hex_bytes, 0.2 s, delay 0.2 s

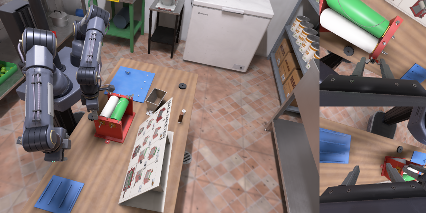R -306 728 427, -3 91 42, -7 -42 90, 72. L -241 770 642, 0 100 0, 22 0 -97, 39. Base. Camera 933, 6 73 68, 100 -8 0

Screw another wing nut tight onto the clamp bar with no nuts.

80080080080080080057580C7FD8028057FFCB6BF4800800800
